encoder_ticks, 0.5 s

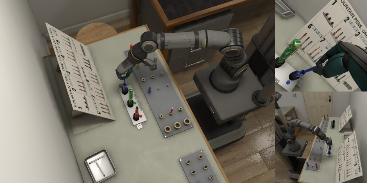R joints -13 17 -36 82 27 51 -29, 563 -94 1010, 0 0 -100, 100 0 0, 0, tips 13 32 104, 13 48 105, 5 37 57. Torso joints 435. Base. Camera 776 476 2148, -19 -39 -90, -92 38 3
1895,2246,1643,2978,2354,2623,1718,0,13,32,104,13,48,105,5,37,57,435,0,0,2048

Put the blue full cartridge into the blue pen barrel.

1898,2246,1648,3004,2361,2599,1705,0,14,36,103,14,43,104,5,37,57,435,0,0,2048
